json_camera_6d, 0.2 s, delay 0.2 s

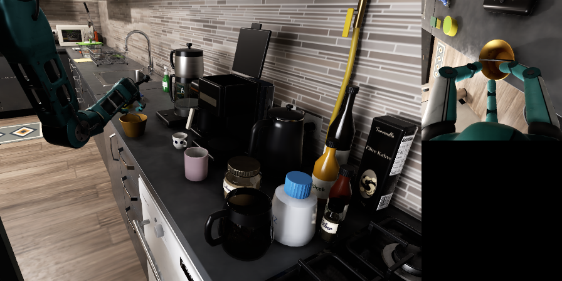R -329 -140 1134, -13 39 91, 23 91 -35, 37, tips 0 -29 152, 22 13 152, -22 13 152. Camera 1407, 3 -91 -42
{"arm": {"position": [-0.329, -0.140, 1.134], "rotation": [0.964, -0.165, 0.210, 0.231, 0.908, -0.350], "gripper": 0.037, "thumb": [0.000, -0.029, 0.152], "index": [0.022, 0.013, 0.152], "middle": [-0.022, 0.013, 0.152]}}

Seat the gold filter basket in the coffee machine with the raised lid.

{"arm": {"position": [-0.330, -0.130, 1.159], "rotation": [0.959, -0.180, 0.221, 0.250, 0.904, -0.347], "gripper": 0.036, "thumb": [0.000, -0.027, 0.152], "index": [0.023, 0.013, 0.152], "middle": [-0.023, 0.013, 0.152]}}
